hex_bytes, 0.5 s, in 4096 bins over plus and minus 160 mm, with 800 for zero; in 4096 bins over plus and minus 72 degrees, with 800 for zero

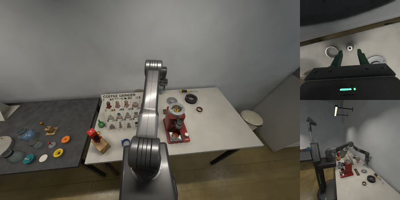R 118 748 868, 1 100 6, 100 0 -5, 46. Base. Camera 817, 0 73 69, 100 0 0

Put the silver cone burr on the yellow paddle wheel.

7E28099928017FA80199C800800800
